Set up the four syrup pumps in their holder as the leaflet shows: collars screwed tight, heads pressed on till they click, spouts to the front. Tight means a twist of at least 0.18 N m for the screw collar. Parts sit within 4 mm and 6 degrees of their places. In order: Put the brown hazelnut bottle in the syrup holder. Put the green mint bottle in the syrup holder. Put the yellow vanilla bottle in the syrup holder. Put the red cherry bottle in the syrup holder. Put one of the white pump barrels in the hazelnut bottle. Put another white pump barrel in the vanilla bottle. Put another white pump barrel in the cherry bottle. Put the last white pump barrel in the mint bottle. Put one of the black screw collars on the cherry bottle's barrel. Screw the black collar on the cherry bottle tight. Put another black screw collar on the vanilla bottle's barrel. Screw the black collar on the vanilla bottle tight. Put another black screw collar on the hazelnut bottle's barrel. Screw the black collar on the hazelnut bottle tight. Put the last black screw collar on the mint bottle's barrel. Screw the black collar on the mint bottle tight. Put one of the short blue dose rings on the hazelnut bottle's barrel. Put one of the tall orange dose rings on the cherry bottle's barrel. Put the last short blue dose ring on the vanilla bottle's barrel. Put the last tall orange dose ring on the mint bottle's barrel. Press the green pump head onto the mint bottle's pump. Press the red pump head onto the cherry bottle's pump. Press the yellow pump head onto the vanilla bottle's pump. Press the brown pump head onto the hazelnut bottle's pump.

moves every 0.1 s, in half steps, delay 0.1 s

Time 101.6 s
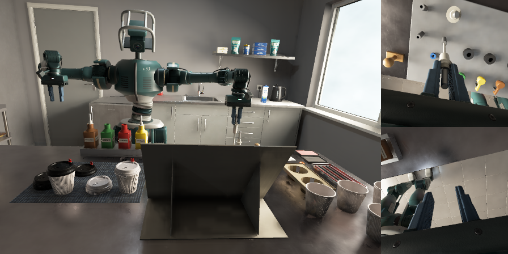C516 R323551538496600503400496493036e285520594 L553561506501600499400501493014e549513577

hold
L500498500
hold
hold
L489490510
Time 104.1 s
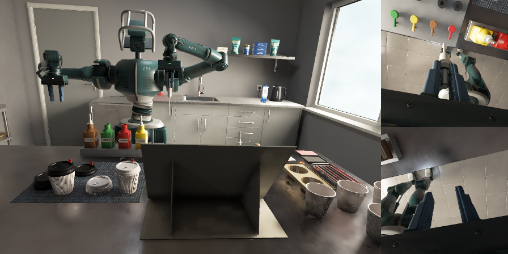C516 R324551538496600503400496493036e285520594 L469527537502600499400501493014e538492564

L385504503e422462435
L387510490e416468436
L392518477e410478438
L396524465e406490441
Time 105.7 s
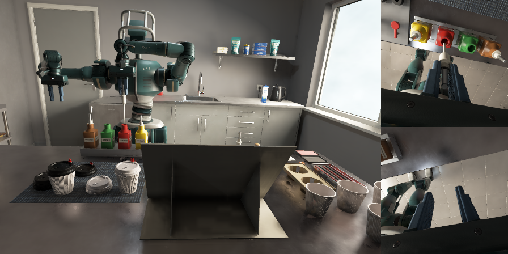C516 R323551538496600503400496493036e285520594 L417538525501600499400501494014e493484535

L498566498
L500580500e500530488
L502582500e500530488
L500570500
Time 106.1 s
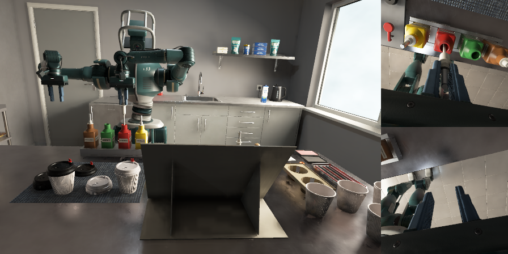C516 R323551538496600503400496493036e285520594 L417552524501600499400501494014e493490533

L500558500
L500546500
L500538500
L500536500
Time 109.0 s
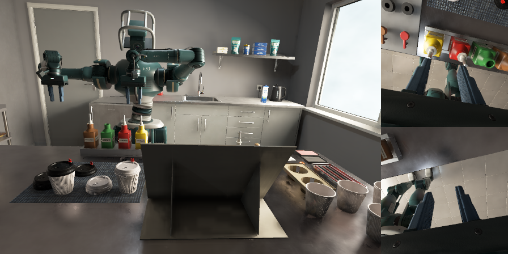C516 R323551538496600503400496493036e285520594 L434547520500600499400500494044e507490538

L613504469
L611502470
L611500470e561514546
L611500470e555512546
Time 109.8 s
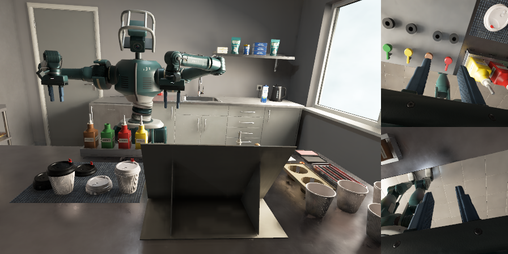C516 R324551538496600503400496493036e285520594 L480547507500600499400500494044e535499556

L611502470e524514529
L611502470e520514523
L611506470e515512518
L609514470e510510511
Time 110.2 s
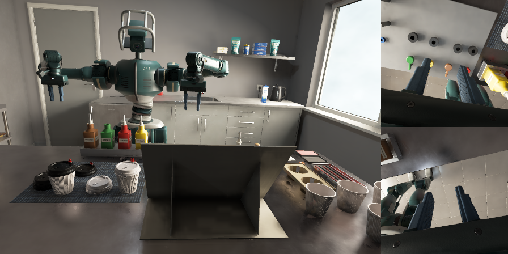C516 R323551538496600503400496493036e285520594 L503547501500600499400500494044e540502562

L607522470
L609526470
L609530470
L607534470
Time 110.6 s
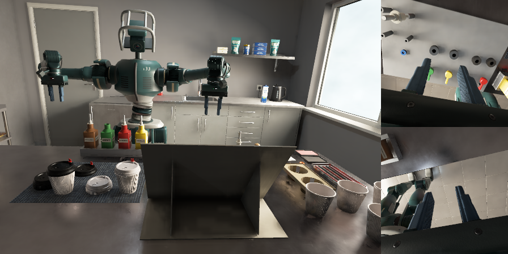C516 R323551538496600503400496493036e285520594 L526551495500600500400500494044e542504564

L601534473
L591530475
L572522479
L548514485
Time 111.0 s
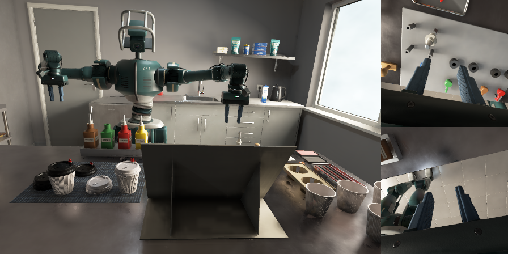C516 R324551538496600503400496493036e285520594 L548558489500600500400500494044e540508559

L525508490
L507502495
hold
hold
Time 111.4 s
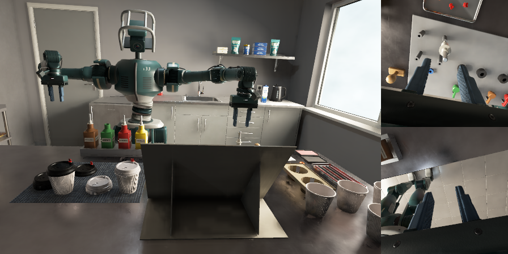C516 R323551538496600503400496493036e285520594 L554560488500600500400500494044e537509556

hold
hold
L500512498
L500526498e500504500
L500546498e500508502
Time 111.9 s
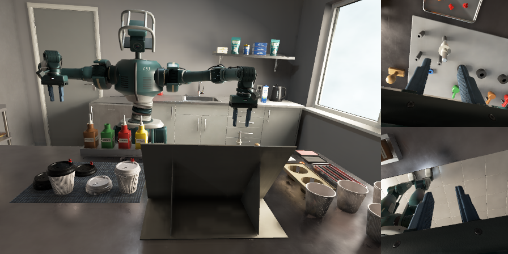C516 R323551538496600503400496493036e285520594 L554560487501600499400500494044e537510556

L500556498e502518500
L500560500500498500500
L500554500
L500538500
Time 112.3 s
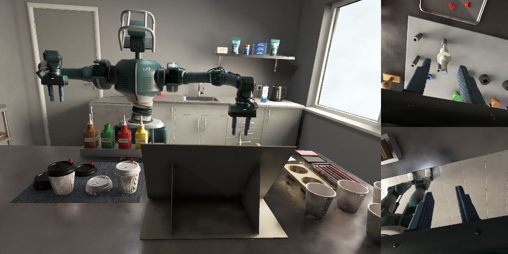C516 R323551538496600503400496493036e285520594 L554571487501600499400501493044e538513556

L500524500
L500510500
hold
hold
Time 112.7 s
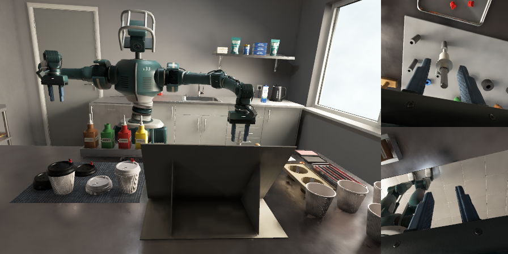C516 R323551538496600503400496493036e285520594 L554577487501600499400501493044e538516556

L500500500500500500460
L500500500500500500460
L500500500500500500460
L500500500500500500467
hold
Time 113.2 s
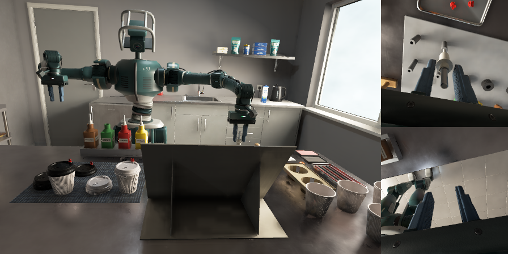C516 R323551538496600503400496493036e285520594 L554577487501600499400501493029e538516556

hold
hold
hold
L500496500
L500488500
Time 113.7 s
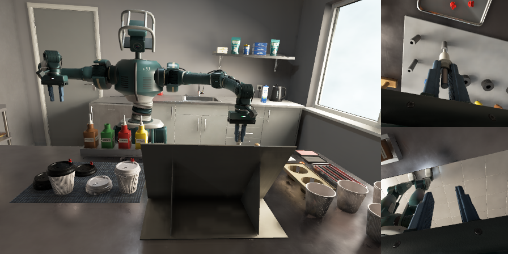C516 R323551538496600503400496493036e285520594 L554577487501600499400501493014e538516556

L500474500
L500458500
L500444500
L502434498
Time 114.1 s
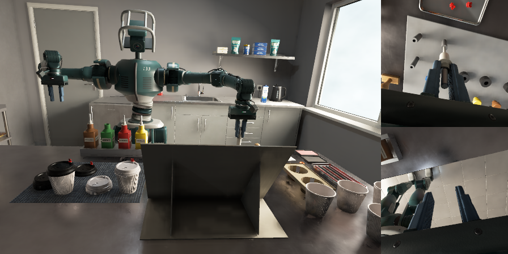C516 R324551538496600503400496493036e285520594 L554572487501600499400501493014e538514556

L502438500
L500452500
L500470500
hold
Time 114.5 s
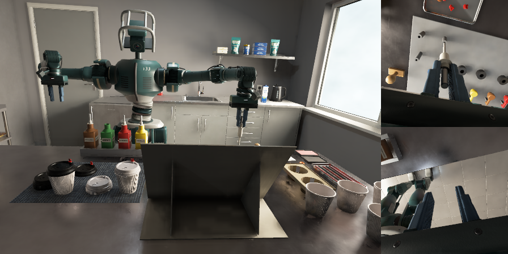C516 R323551538496600503400496493036e285520594 L554560487501600499400501493014e537509555

hold
hold
L484490504e506488511
L467478507
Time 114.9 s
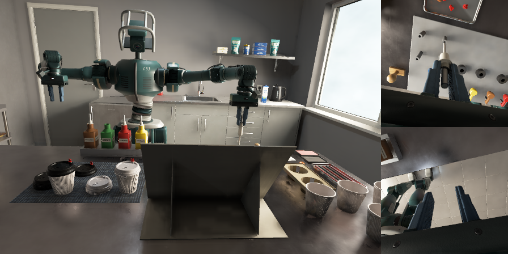C516 R324551538496600503400496493036e285520594 L554558487501600499400501493014e537509555

L445464512
L430454516
L418446522
L412442523
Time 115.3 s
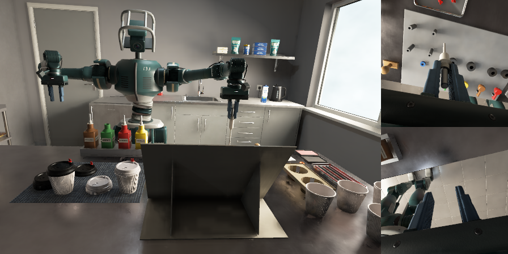C516 R324551538496600503400496493036e285520594 L542551490501600499400501493014e539505560

L408440523e500472512
L406438522
L406440522
L408442520
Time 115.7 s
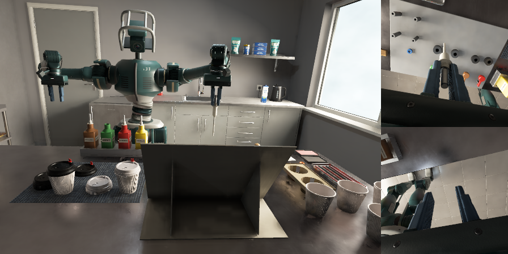C516 R323551538496600503400496493036e285520594 L523538494501600499400501493014e540500562

L406450520
L402460522e482472488
L398474523e480474487
L395484526e477478481
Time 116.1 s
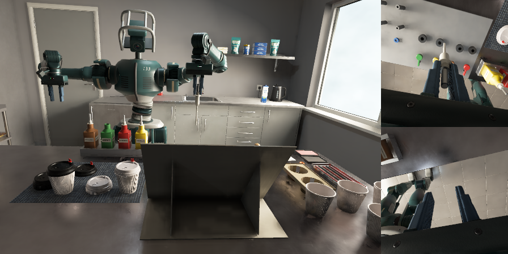C516 R324551538496600503400496493036e285520594 L503528499501600499400501493014e537495560

L392494524e474484477
L392498524e470482474
L392500524
L391500526
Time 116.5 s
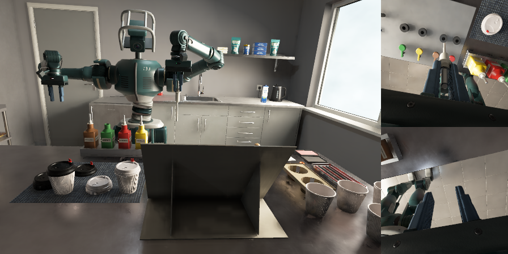C516 R324551538496600503400496493036e285520594 L481527504501600499400501493014e531491556

L391500526
L392500524e447476467
L391500526
L391500526
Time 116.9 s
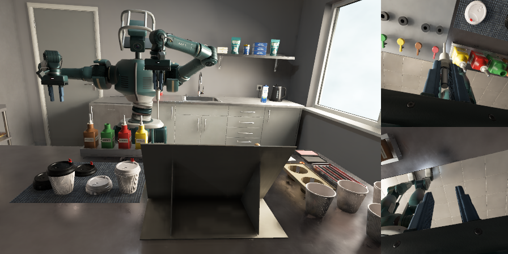C516 R324551538496600503400496493036e285520594 L461527508501600499400501493014e522487548

L391500526498502500500
L390500524e425478471
L390498524e420478475
L392498524e416480478
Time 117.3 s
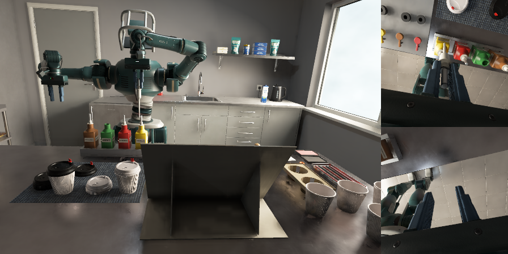C516 R324551538496600503400496493036e285520594 L436527514501600499400501494014e507482542

L393500526e412486480
L394502524e411490485
L394504524e409494489
L400508523e410498493
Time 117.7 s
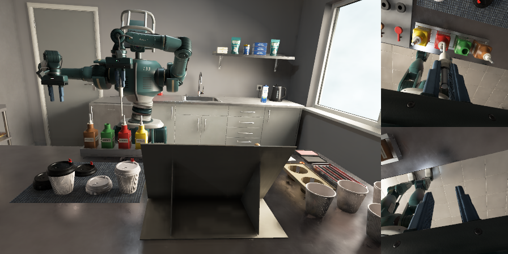C516 R324551538496600503400496493036e285520594 L413527519502600499400501494014e488479537

L418520518e426504495
L439534513e447512494
L465538507e471514492
L484536502e487514494
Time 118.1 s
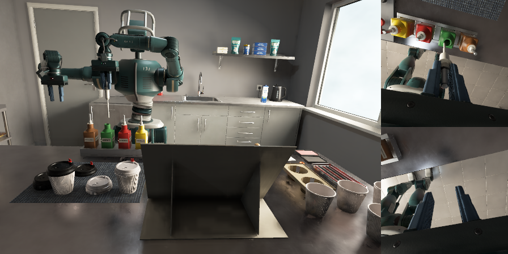C516 R323551538496600503400496493036e285520594 L397532523501600499400501494014e473479536

L496522501
hold
hold
hold
L500510500
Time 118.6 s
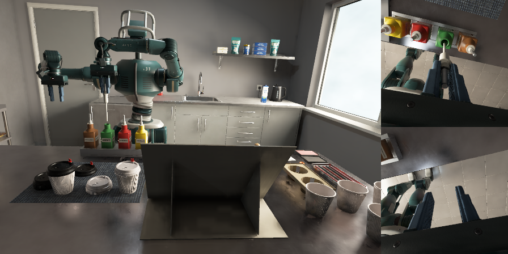C516 R323551538496600503400496493036e285520594 L396536523501600498400501494014e471481535

L500524500
L498548502
L498568502
L500580500
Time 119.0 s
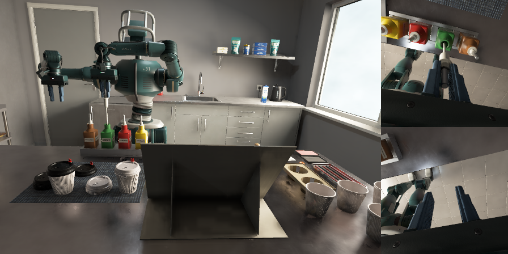C516 R324551538496600503400496493036e285520594 L396543523501600499400501494014e471483534

L502582500e498530486
L500572500
L500558500
L500544498
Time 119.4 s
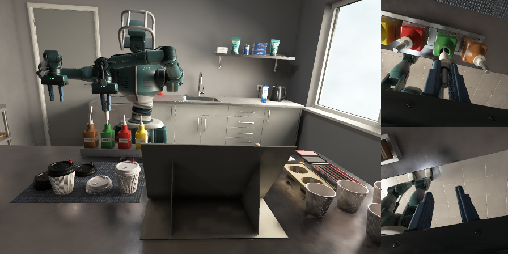C516 R324551538496600503400496493036e285520594 L396559523501600499400501494014e471490531

L500538500
L498536500
L498540500
L500538500
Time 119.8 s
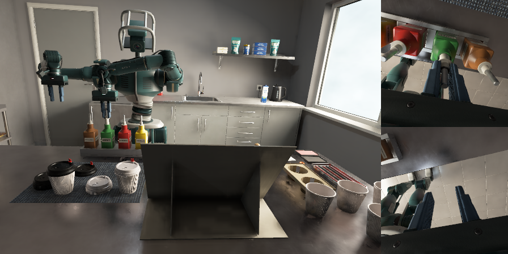C516 R324551538496600503400496493036e285520594 L396567523501600499400501494014e470495530

L500532500
L500522500
L500514500
Le498498500
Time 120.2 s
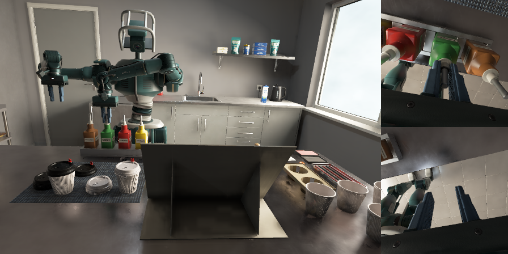C516 R324551538496600503400496493036e285520594 L396573523501600499400501494014e469498528

L500502500
hold
hold
L500502500502500500522
hold
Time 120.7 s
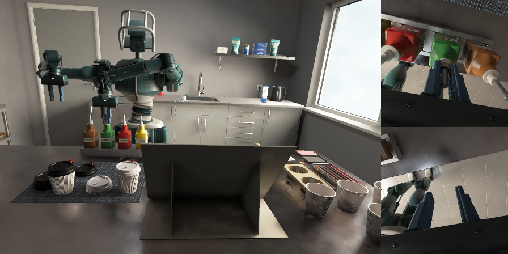C516 R324551538496600503400496493036e285520594 L396574523501600499400501494014e469498529

L500502500500500500500
hold
hold
hold
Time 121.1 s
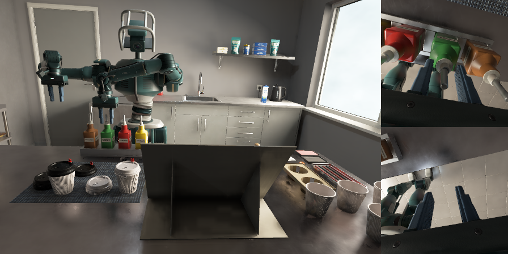C516 R323551538496600503400496493036e285520594 L396574523501600499400501494036e469498528

L500492500
L500482500
L500462500
L498440498
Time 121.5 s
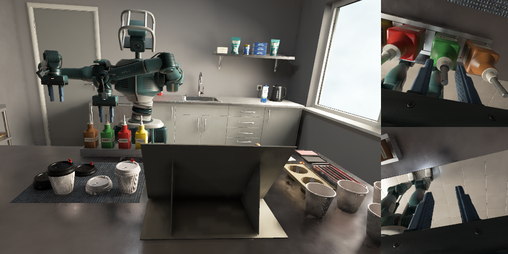C516 R323551538496600503400496493036e285520594 L396571523501600499400501494036e469497529

L502420498500502500522e508460513
L506408499500506500500e512454516
L522414497500512500500e526460514
L544432494500516500500
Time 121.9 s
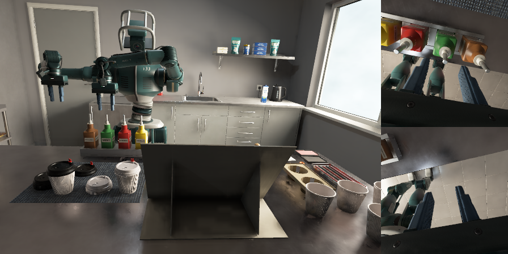C516 R323551538496600503400496493036e285520594 L396557523501600499400501496048e471490531

L569458490500518500500
L591478485500520500500
L607492482502520498500
L613498482502520500500e602506517
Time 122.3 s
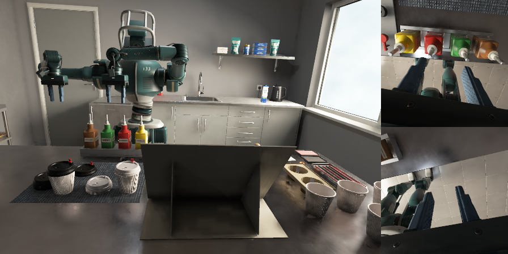C516 R323551538496600503400496493036e285520594 L413546521500600498401500510058e485487533

L613502484500520500500
L615502483500520498500
L613504482500520498500
L611504482502520500500
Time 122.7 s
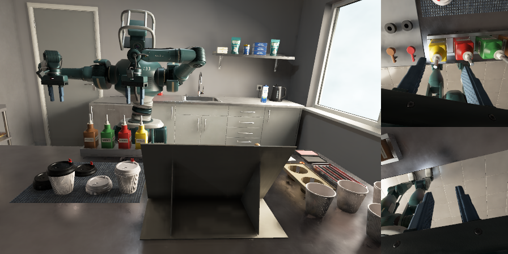C516 R324551538496600503400496493036e285520594 L437547517500600498403501525058e506489537

L607514482502520500500e579522541
L595532484500520498500
L581554486500520498500
L567576488500520498500
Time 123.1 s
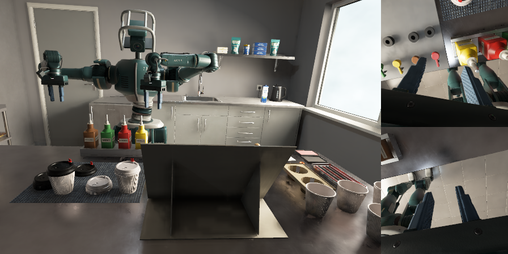C516 R324551538496600503400496493036e285520594 L459551514500600499408501539058e523494546

L559592489500520500500
L557598492500520500500
L555600492500518500500e529544518
L553600492500518498500e522540515
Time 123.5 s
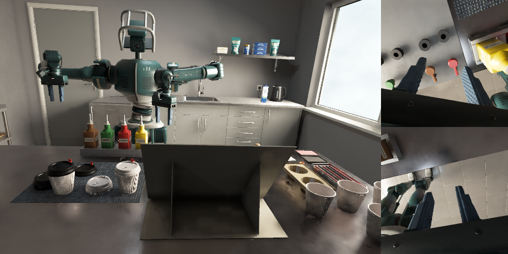C516 R324551538496600503400496493036e285520594 L472570512500600499414500552058e531505550

L551598492500520498500e518538514
L547592493500518500500e516536514
L540578494498516500500
L531558493498512500500
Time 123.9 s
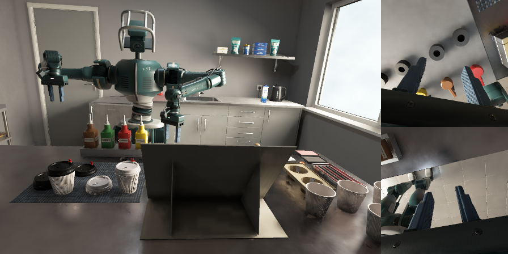C516 R324551538496600503400496493036e285520594 L483590510500600499422500562058e535513553

L518534497
L508514499500502500500
hold
L500500500
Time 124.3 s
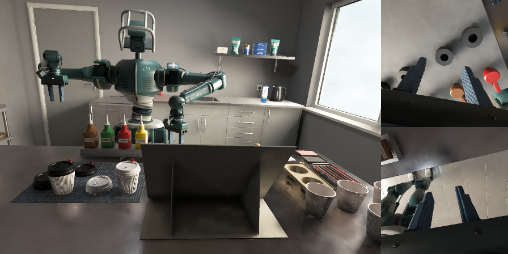C516 R324551538496600503400496493036e285520594 L487596509500600499425501566058e537517554

hold
L500506500
L500516500
L500530502
L500546502
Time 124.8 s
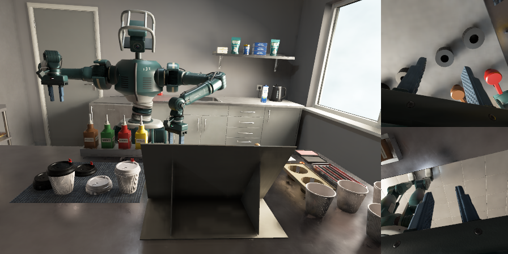C516 R323551538496600503400496493036e285520594 L487599509500600499425501566058e537517554

L500552502
L500550502
L500540502
L500526500
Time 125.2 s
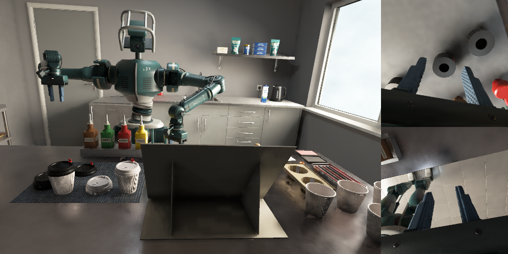C516 R324551538496600503400496493036e285520594 L487608510500600499425501566058e535522552

L500514500
hold
L500502500
L500500500500500500460
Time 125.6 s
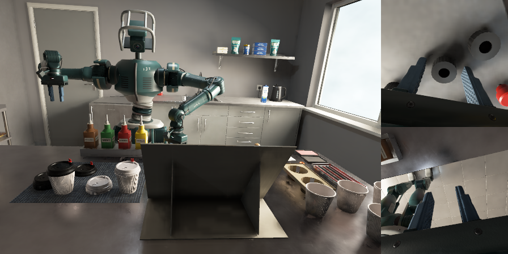C516 R323551538496600503400496493036e285520594 L487611510500600499425501566058e535524552

L500500500500500500460
L500500500500500500460
L500500500500500500460
L500500500500500500460
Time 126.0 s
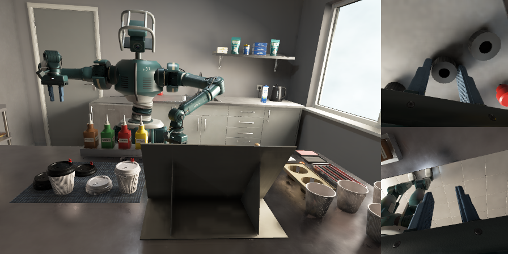C516 R323551538496600503400496493036e285520594 L487611510500600499425501566036e535524552

hold
L500498500
L500492500
L500482500
L500466500e505478503
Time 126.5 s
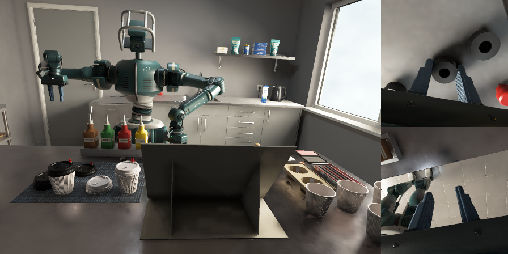C516 R324551538496600503400496493036e285520594 L487611510500600499425501566036e535524552

L502454500
L502454500
L500464500
L500478500
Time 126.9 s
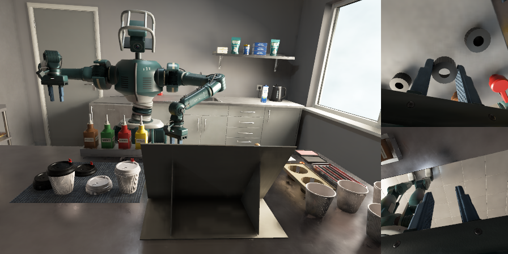C516 R323551538496600503400496493036e285520594 L487604510500600498425501566036e536519553

hold
hold
hold
L490488501500494500500
